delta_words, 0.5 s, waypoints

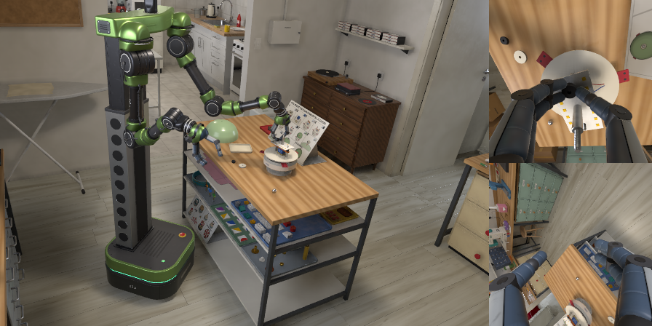R -74 768 1481, 56 78 -29, -75 62 22, 72, tips 0 -45 145, 12 44 147, -12 44 147. L 272 907 2055, -8 100 -2, 97 9 21, 13, tips 0 16 144, 12 -14 145, -12 -14 146. Base. Camera 1093, 4 47 88, 100 -9 0

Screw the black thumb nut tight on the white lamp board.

R left 1 open 1t500500500i500500500m500500500 L up 1 cw 12 tipright 1 close 13t500481491i500512496m500514494 B500500500
